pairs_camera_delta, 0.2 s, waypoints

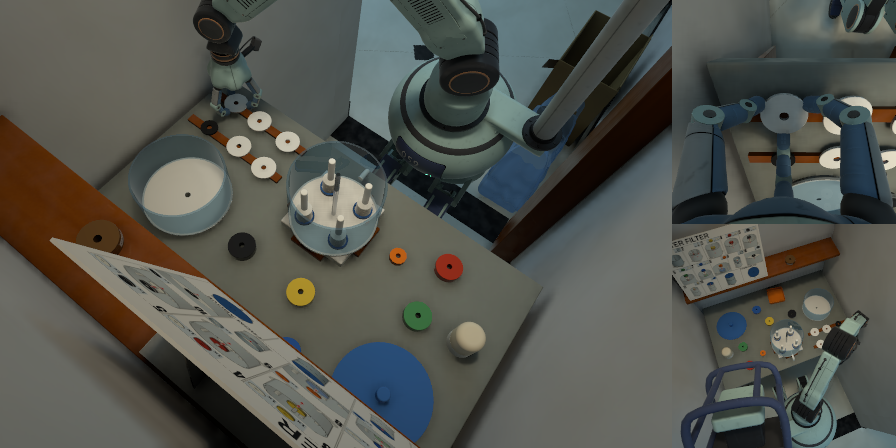R -238 -288 1107, -6 41 91, 39 85 -36, 47, tips 0 -32 146, 27 16 146, -27 15 145. Base. Camera 916, 6 -41 -91

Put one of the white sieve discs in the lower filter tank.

position x=+9 y=-2 z=-28 rotation rx=-0.1 ry=+0.6 rz=+1.4 grip=-15 thumb thumb_x=+0 thumb_y=+13 thumb_z=-5 index index_x=-19 index_y=-11 index_z=-8 middle middle_x=+18 middle_y=-10 middle_z=-7 | base forward=+0 left=+0 turn_left=+0.0
